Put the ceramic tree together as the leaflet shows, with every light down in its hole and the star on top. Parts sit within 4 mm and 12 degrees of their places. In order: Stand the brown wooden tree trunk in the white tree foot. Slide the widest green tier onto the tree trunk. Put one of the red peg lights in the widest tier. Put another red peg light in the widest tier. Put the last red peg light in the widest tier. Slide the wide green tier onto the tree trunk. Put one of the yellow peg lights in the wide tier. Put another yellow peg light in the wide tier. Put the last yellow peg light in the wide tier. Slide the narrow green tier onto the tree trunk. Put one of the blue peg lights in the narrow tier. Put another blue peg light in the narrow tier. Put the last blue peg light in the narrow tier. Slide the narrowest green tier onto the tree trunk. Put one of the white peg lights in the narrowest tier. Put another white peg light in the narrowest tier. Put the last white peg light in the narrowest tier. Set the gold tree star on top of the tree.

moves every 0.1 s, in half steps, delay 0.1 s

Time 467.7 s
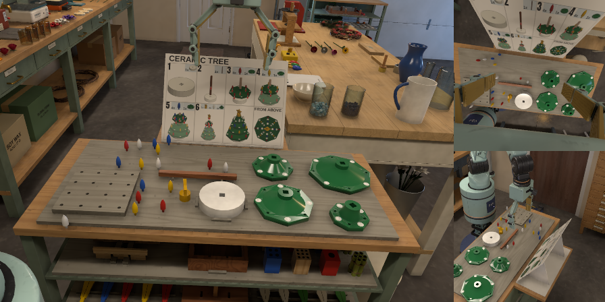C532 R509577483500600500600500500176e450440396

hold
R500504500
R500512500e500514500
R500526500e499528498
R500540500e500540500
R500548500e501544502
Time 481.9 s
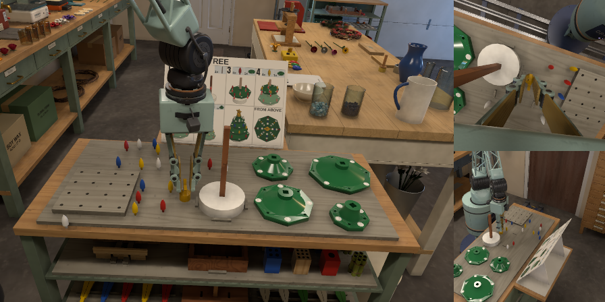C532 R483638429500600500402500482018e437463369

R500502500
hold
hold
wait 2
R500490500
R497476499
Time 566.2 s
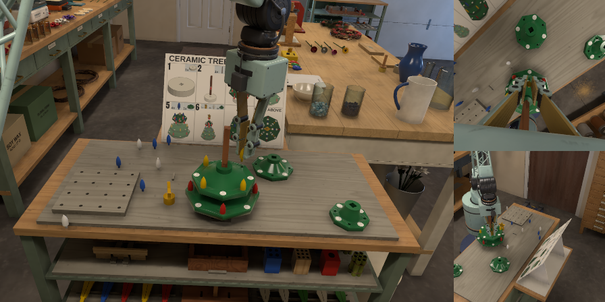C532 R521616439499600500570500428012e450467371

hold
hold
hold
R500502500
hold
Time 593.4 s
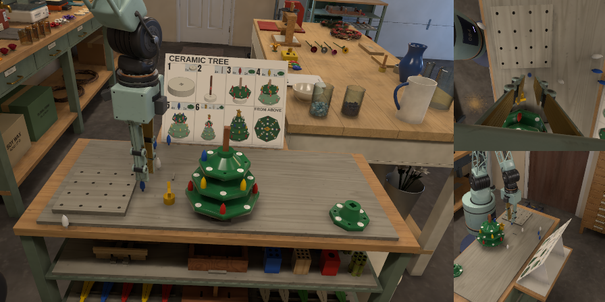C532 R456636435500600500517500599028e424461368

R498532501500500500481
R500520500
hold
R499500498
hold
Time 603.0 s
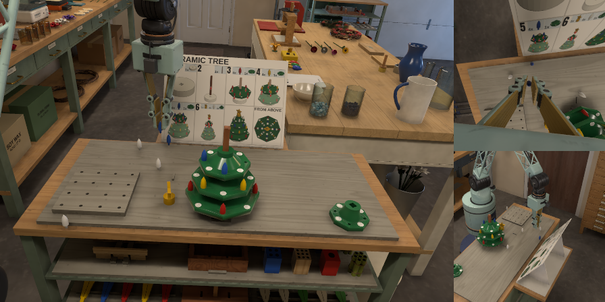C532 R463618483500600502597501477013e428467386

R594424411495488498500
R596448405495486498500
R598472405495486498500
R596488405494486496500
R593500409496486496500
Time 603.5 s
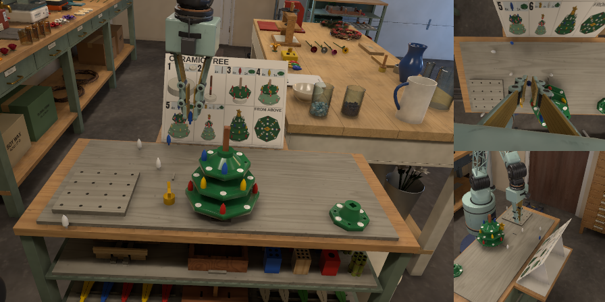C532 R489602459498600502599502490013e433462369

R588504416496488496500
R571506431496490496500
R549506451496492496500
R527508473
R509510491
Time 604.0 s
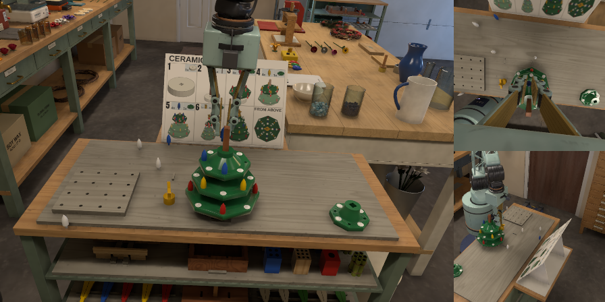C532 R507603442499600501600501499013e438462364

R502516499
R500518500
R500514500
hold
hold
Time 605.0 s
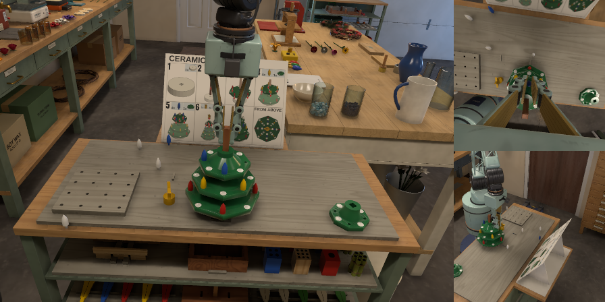C532 R508607441500600500600500499013e439463365

R500510500
R500510500
R498512501
R498512501
R500510500
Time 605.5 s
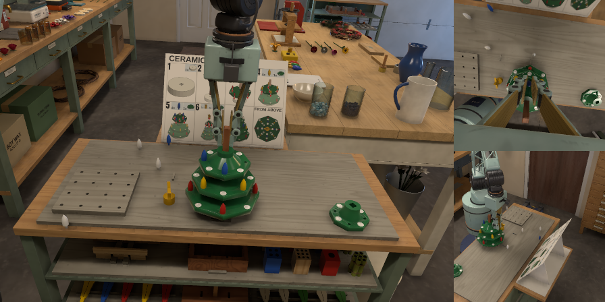C532 R508610441500600500600500499013e440463367

hold
hold
hold
R500502500500500500515
R500502500500500500513
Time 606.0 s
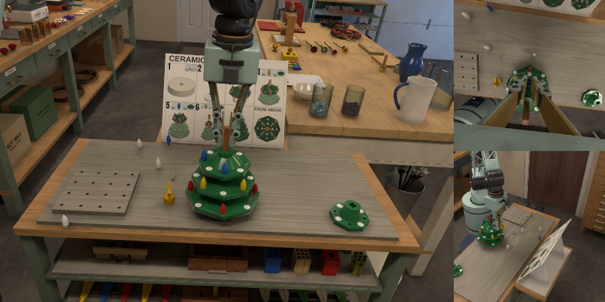C532 R508610441500600500600500499013e440463367

hold
hold
hold
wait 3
R500490500
R498476501
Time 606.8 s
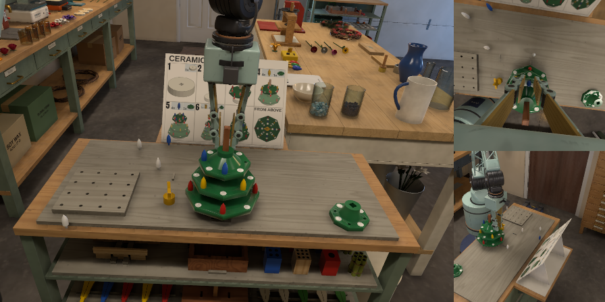C532 R507611441500600500600500499026e440463366

R496458504500502500500
R489448514500506500500
R470460539498514501500
R450480565498522501505
R434494591498530501500
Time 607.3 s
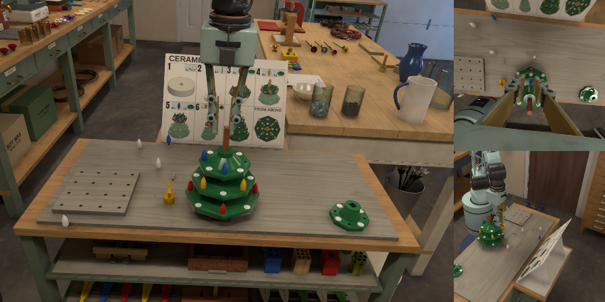C532 R503600447500600500600500492026e435462366

R425498602501534502500
R427514610503536501497
R431532608503536501500
R429558609504534503500
R429580609504534503500
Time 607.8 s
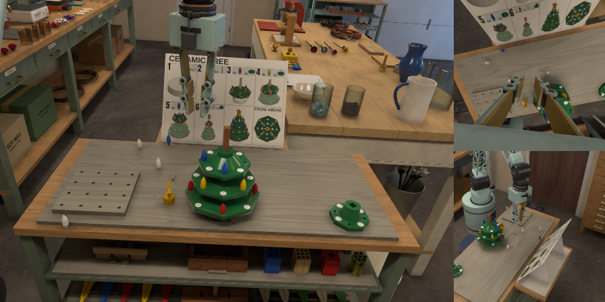C532 R483604474502600498592498460028e433467384

R430592606504534503500
R430590597506534504500
R444584577506526504500
R462576550505518502500
R480554523507510501500
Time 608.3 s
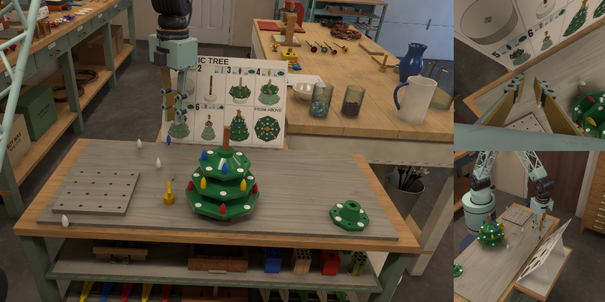C532 R466627498501600497577498436028e432479408

R492528506
R499510498505500502500
hold
hold
hold
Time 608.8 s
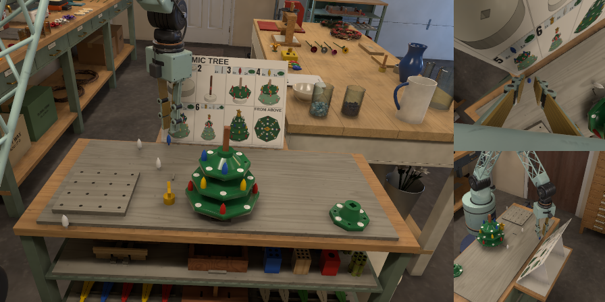C532 R464632500500600499575499434028e432480409

R500520500
R499538498
R499544498
R499534498500500500481
R499520498
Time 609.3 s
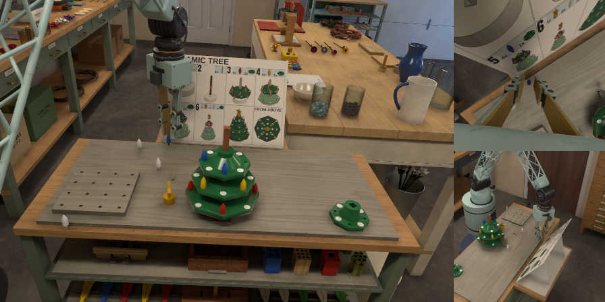C532 R464640499500600499575500434028e434482413

R499508498
R499500498
hold
hold
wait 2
R500492500
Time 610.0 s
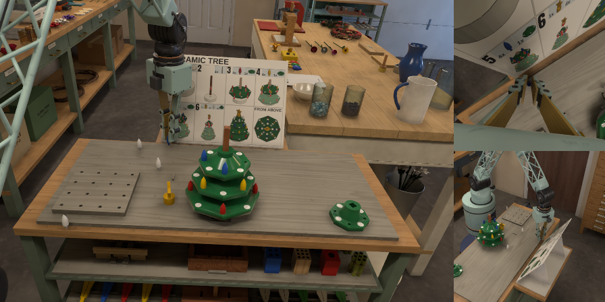C532 R464641499500600500575500434013e434482413

R499478498
R504450489500502500500
R512424479500506500500
R534404452500516500500
R556396428498524501500
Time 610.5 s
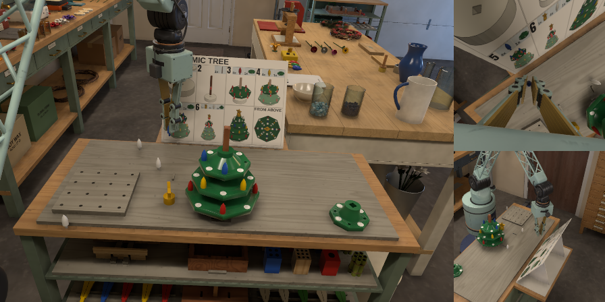C532 R467626494501600501571500429013e432475401

R574390410499530503500
R583388405496534502500
R586392399494534501500
R587402397493534499500
R586422395493534499500
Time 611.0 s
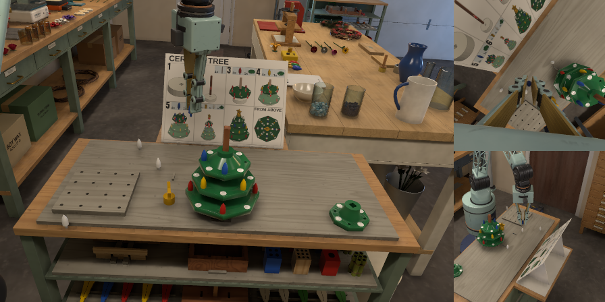C532 R489597468499600503546503411013e433464375

R585444393493534499500
R584470389493534499500
R581488388495536498500
R577500390494536496500
R575508398494532496500
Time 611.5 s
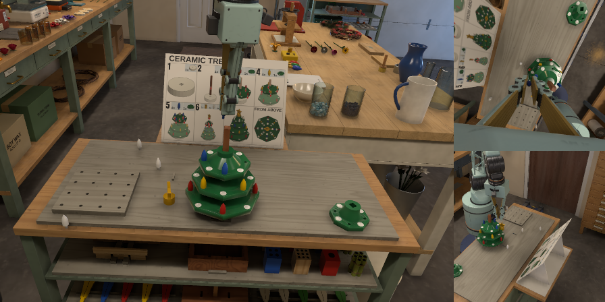C532 R512589440498600502515503401013e436461359

R562530418494526496500
R548554440494520496500
R527572469
R508576485
R499558498498500496500
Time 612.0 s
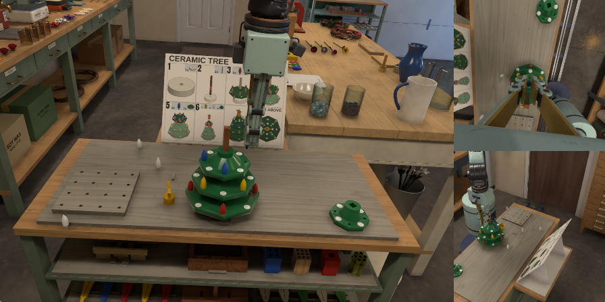C532 R522603426499600500501500400013e443462359

R498530501
R498510501
hold
hold
R500502500
R502506499
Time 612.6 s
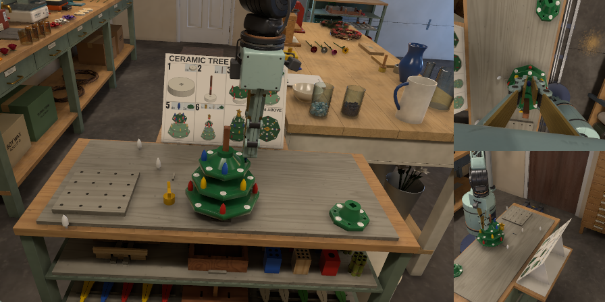C532 R522606426500600500501500400013e444463360

R502510499
R500510500
R500508500
R500508500
R499508503
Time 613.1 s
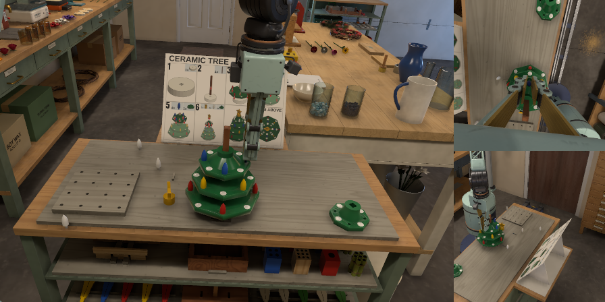C532 R522609426500600500501500400013e445463361

R499508503
R500508500
hold
hold
hold
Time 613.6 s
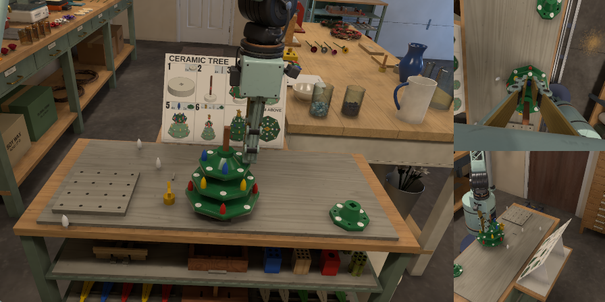C532 R522610426500600500501500400013e446463362

hold
R500500500500500500514
R500500500500500500513
hold
hold
hold
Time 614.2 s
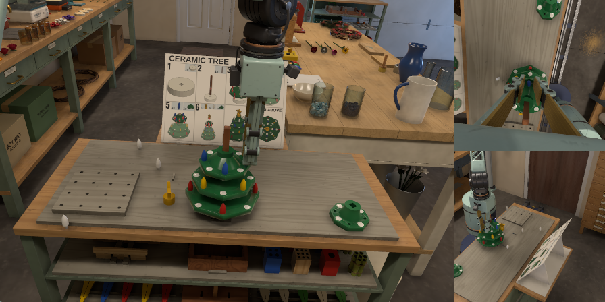C532 R522610426500600500501500400026e446463362

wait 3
R499490498
R499478498
R510468497500502500500
R527468496500504500500
R564482489500508500500
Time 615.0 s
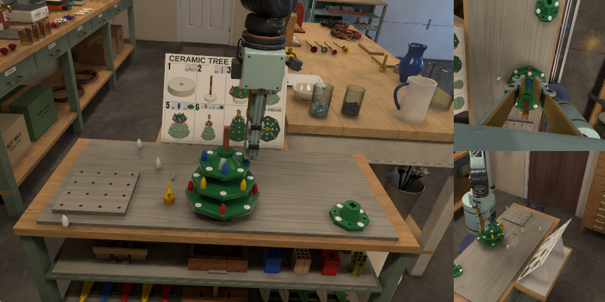C532 R525604426500600500499500400026e444463360

R597496483498510501530
R623506482498512501500
R632508482500514500500
R639520483501514497500
R642540481498514496500
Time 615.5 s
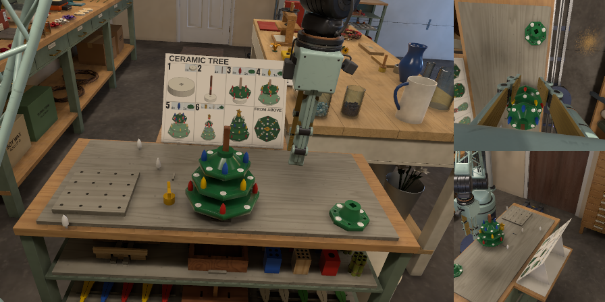C532 R556605421498600501488500401056e466472365

R641570479498514496500
R635594480500514496500
R613600484501512493500
R583588488501508493500
R546558493500504491500
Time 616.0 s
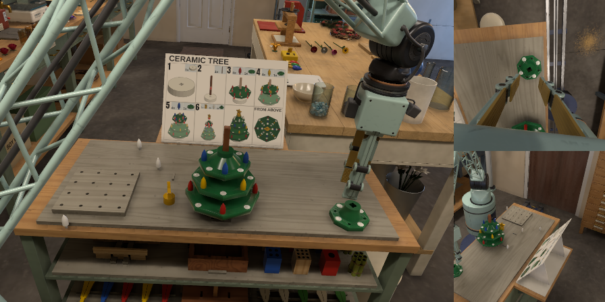C532 R588627417496600500477499403056e496490371

R519530497
R500508500499502494500
hold
hold
hold
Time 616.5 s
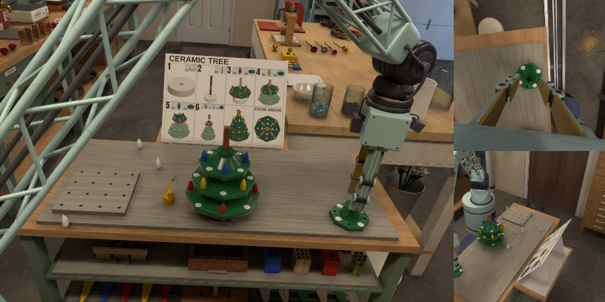C532 R590631417499600500476500403056e497491372

R501516502
R501530502
R501530502
R498518501502500499473
R498510501
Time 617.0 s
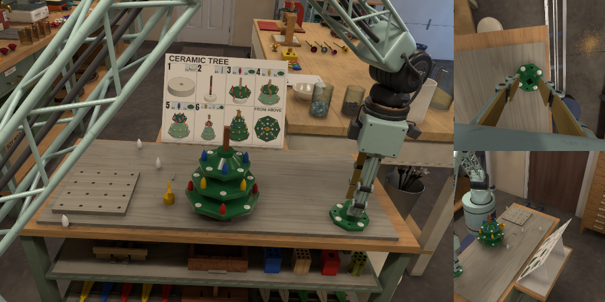C532 R590636417499600500476500403056e498493373

R498506501
hold
hold
hold
hold
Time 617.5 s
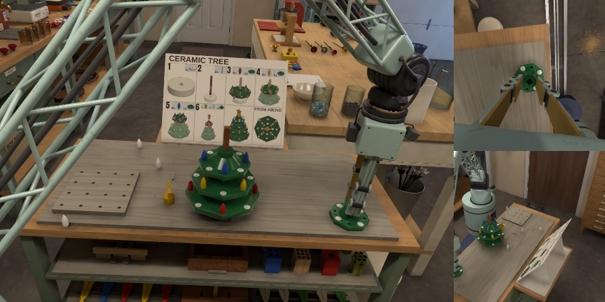C532 R590637418500600500476500403039e498493373

hold
R500490500
R498476501
R486446503
R470416506500504500500
R433394509498510501500
R399390512498516501500
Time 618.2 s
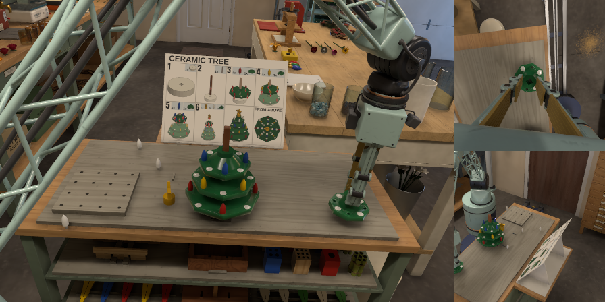C532 R585623418500600501473501404039e488484369

R377386517498520501500
R369382520499520503500
R364382518499520507500
R362386515499520507500
R363394512499522507500
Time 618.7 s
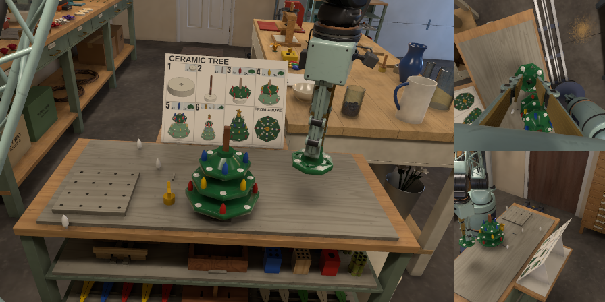C532 R551593422503600501456502410039e453465360

R361406513499522507500
R366438517499520507500
R371470519499520507500
R395492518499518507500
R419500513502512508500
